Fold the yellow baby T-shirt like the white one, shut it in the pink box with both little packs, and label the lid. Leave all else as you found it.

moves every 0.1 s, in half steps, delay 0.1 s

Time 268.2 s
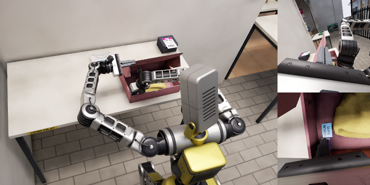C550 R518785486476594526588510546000e602720469 L515722490594500534529551419002e465720399

R501512502
R501510502
R502512503
R501512506
R499512510500500500500
R498512517503500501500
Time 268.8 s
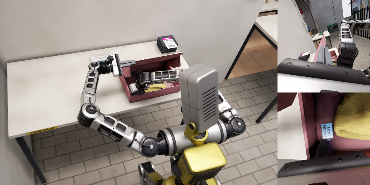C550 R517787487476593526588510546000e601722469 L515722490594499534529551419002e465720399

R497512515504500502500
R495512519505500502500
R495512519504502500500
R497512515503502501500
R498512513
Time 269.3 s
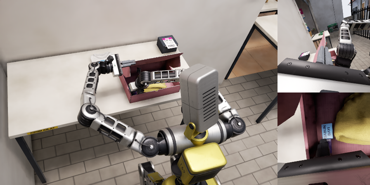C550 R516787491474592530589510545000e601722469 L515722490594499534529551419002e465720399

R499512510
hold
hold
R502500499503500501500
R507486496
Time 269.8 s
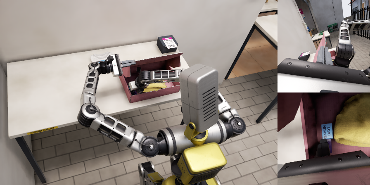C550 R516787492474592530589510545000e601723469 L515722490594499534529551419002e465720399

R517466493505500502500
R524452489506500503500
R533454488507500501500
R539458487508500498500
R543462487507500496500
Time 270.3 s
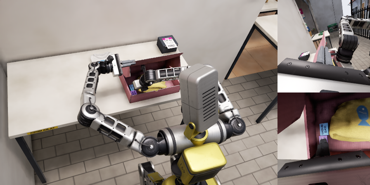C550 R522777490473589536588509546000e607715469 L515722490594499533529551419002e465720399

R546466488507502496500 L500502500499500498500
R550468490507502496500
R551470492507500496500
R553476493505500497500
R552482494505500497500
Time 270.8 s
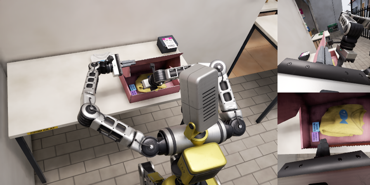C550 R535768487476587542589503546000e617705469 L515722490594499534529551419002e465720399

R541488495504500495500
R529494498502500496500
R515498498e510488494
Re504492495
L498500501
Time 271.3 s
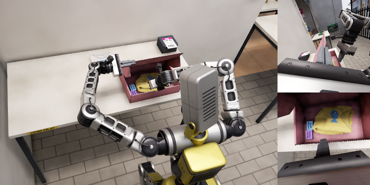C550 R543766486477587544589500546000e625701468 L515722490594499534529550419002e465720399

hold
R499500503500500500515
R499504507500502500500
R498508513501504502537
R499510519503506501500
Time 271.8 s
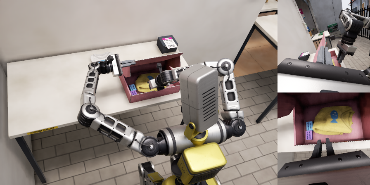C550 R543766487478587545589500545030e625701468 L515722490594499533529550419002e465720399

R499512523503506501522
R500514525503508501500
R501516530505508502521
R497516536506508503500
R496516541509508504515
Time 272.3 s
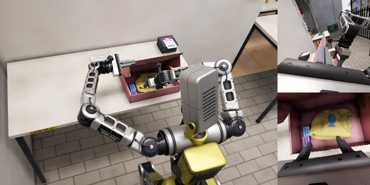C550 R543770494480585549592499539080e623703469 L515722490594499533529550419002e465720399

R495518544511508503500
R493518545511506503505
R491522542506506503500
R490530535501506502500
R491538526492504498500
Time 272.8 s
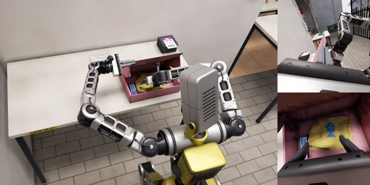C550 R541775505481580556594500533100e620707471 L515722490594499533529550419002e465720399

R496544514483502494500
R500542500477500492500
R503538494474500491500
R504530491478500494500
R504524491485500494500
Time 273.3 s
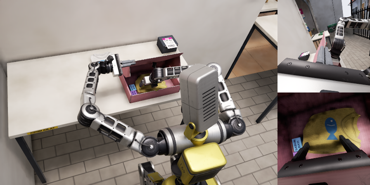C550 R541786507487590541595500531100e617716474 L515722490594499533529550419002e465720399

R504516491491500496500
R503512494495500498500
R501508497
R501508497
hold
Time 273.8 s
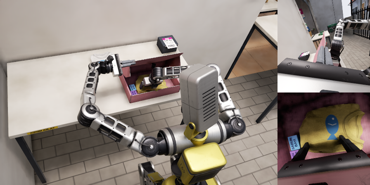C550 R541788505489593536595499532100e616718475 L515722490594499533529550419002e465720399

hold
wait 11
R501494497501500502500
R502480495506500503500
R502464492512502505500e510464490
R503454489513500507500e513458486
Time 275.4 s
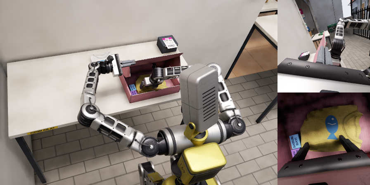C550 R542786504488591539595499532100e617717475 L515722490594499533529550419002e465720399

R505452484512498505500
R508456477511496503500
R507458471509496504500
R507462468508494502500
R509466467508492502500
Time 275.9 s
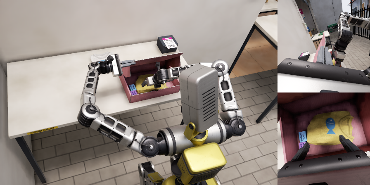C550 R543774498483586548594500534100e622706471 L515722490594499533529550419002e465721399

R508470466506492503500
R507478468504494502500
R506486478503496501500
R503494489
hold
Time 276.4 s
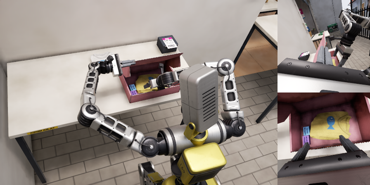C550 R545767491478583551592500539100e626701468 L515722490594499533529550419002e465721399

R500500500
hold
R502498499500500500489
R514496488503498501500
R529494479503496501484
R549490477504494502500
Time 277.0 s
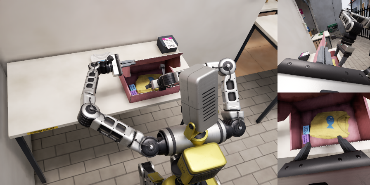C550 R548767489478583552592500540075e627700468 L515722490594499533529550419002e465721399

R564486480504494502485
R575484490503494501500e581486493
R577484502500492500490e589494491
R578486511500492500500e595504490
R579486517499492498493e596514487
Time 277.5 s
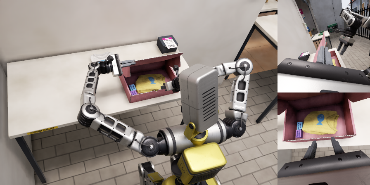C550 R566763486473581552589500546048e646696466 L515722490594499533529550419002e465720399

R578488520499492498500e597520484
R576490521499492498492e595526481 L499502498
R575488522500492500500e591530474 L499502498502500499500
R576484524500494500492 L501502497
R575482527500494500500 L502502499503500501500
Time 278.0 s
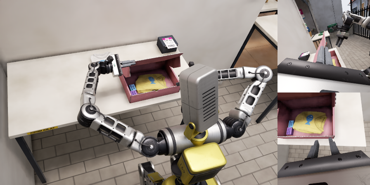C550 R587759491469581550585500553025e672702461 L515722489594499533529551419002e465721399

R575480527499494498491 L501502497
R568472526 L502506495504500500500
R559460527499498498493 L503510489508500502500
R544448533 L505518484514500504500
R530438541498500497500 L506524478517500506500e492508477
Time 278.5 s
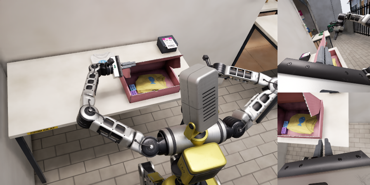C550 R605751498467582548583500556008e691713452 L515724488594499533528556422002e464722398

R515436547495500496500e485474502 L509530474522500506500
R506440552495500496492e473468509 L510534474526500509500
R497452559495502496500e462468519 L510538474526500510500
R484464562493502495500 L510540474526500510500
R462482554493502495500 L508538477523500508500
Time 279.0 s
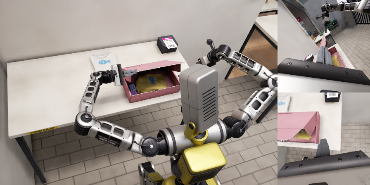C550 R607736512470585544583500556000e686707453 L518732480594499533523574437002e461725391

R441498542493504495500 L505532481520500507500
R429508533494506494500 L503524485516500505500
R422510525495506496500 L502520487514500504500
R421508522495506496500 L503518489511500503500
R421506519494506497500 L503518489511500503500
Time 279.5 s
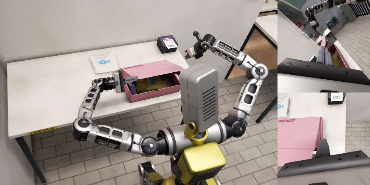C550 R590736522476589539585500553000e667701463 L520739476594499533518585450002e459730387

R420506518494506497500 L502516492509500504500
R421506515494504497500e408494513 L502514495508500502500
R425514513495504496500 L501510497505500502500
R426522512495504496500 L499508498
R431534512494504497500 L499506498502500499500
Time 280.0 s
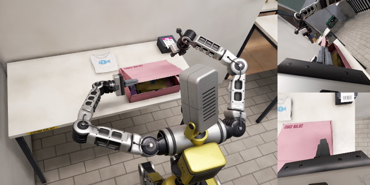C550 R569738526481592535587499549000e642699469 L520743474594500533516589457002e459732385

R434542510495504498500
R439552507496504498500 L500502500500500500500
R449558503497502499500 L500502500
R463552500497502499500
R479540500 L500502500
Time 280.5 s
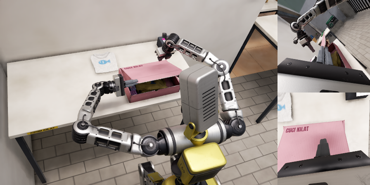C550 R554751528484594530589500546000e623706471 L520744474594500533515589458002e459732385

R490534499
R499532498
R502528496
R503520494
R503514494
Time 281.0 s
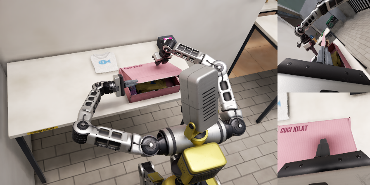C550 R552760527485594530589500546000e621710473 L520744474594500533515589458002e459732385

R502508496
R500504500
hold
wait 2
L500504500508500502500
R500502500 L501508497517500506500
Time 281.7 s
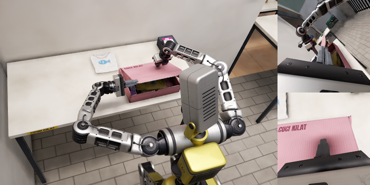C550 R552761527485594530589500546000e623710473 L520744474594500533515589458002e459732385

L502510496526500509500
L502512496534500511500
L501512497536500512500
L499512498536500512500
L499512498536500512500e500502500
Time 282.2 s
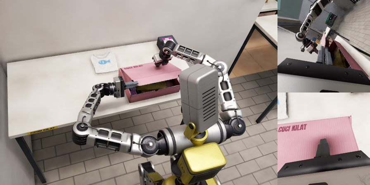C550 R552761527485594530589500546000e623710473 L521746473594500533507598481002e458735384

L500512500536500512500
L500512500537498513500
L498514501537498513500
L498514504537498513500
L498514504539498512500
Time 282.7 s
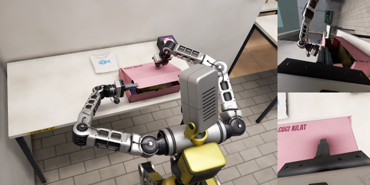C550 R552761527485594530589500546000e623710473 L521750472594500533495599514002e458736384

L498512505539498512500
L497510506537498513500
L497510506537500513500
L497510506536500512500
L498508505531498510500
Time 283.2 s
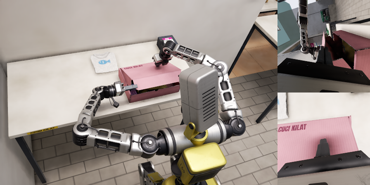C550 R552761527485594530589500546000e623710473 L520754474594501533483588545002e458739385

L500506504522498506500
L499502503514498504500
L500500500507500501500
L500498500
hold
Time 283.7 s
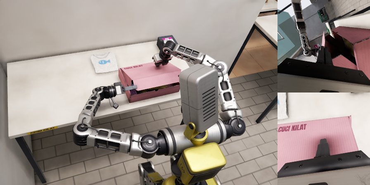C550 R552761527485594530589500546000e623710473 L520755475594501534478578558002e458740386

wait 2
R502502499 L498502501510500501500
L499506503518500504500
R502502499 L498510505525498507500e502498508
R501504497 L498512505531498510500e500500504
R501504497 L498514505534498511500
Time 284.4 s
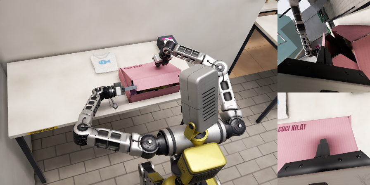C550 R552761526485594530589500546000e623710473 L520756475594501533476572566002e458740387

R501506497 L498516505535500510500
R501506497 L499516507536500512500
R501508497 L498518508536498512500
R501508497 L497518506536498512500
R501508497 L498518508536500512500
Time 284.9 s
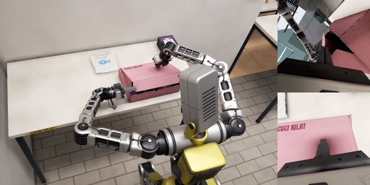C550 R553763526485594530589500546000e624710473 L519761477594501534469545584002e459742389

R501508497 L498516508536500512500
R501508497 L498516508534500511500
R501508497 L499512507528500509500
L500510504522500506500
hold
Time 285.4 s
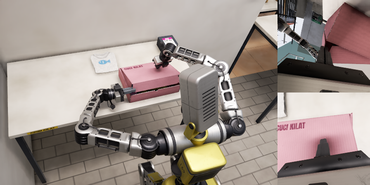C550 R553764525485594530589500546000e624710474 L519765478594501534466515593002e459746390

L501500502507500501500
hold
hold
R499502498 L502500499504500500500
R499504498 L502502499
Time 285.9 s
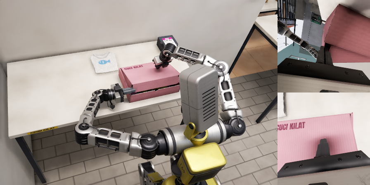C550 R553765525485594530589500546000e625710474 L518766479594501535466511593002e459746391

R499506498 L502506499507500501500
R501508497 L502508499510500501500
R501508497 L500510500510500501500
R501508497 L500510500508500502500
R501508497 L500510500508500502500
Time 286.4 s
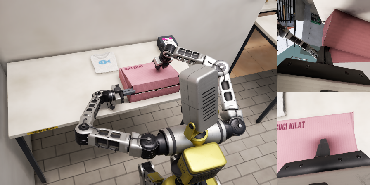C550 R553766525485594530589500546000e625710474 L519769478594501535465506594002e459747391

R501506497 L500508500508500502500
R501506497 L500506500507500501500
L502506499507500501500
hold
hold
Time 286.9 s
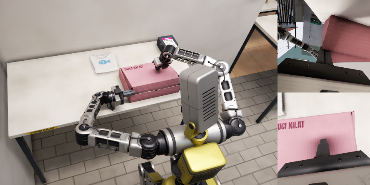C550 R553767524485594530589500546000e625711474 L519771478594501535465502594002e459748391

R500502500
hold
L500498500500502500515
L500498500500502500507
L500500500503500501497
L502502496
R500504500 L502502496
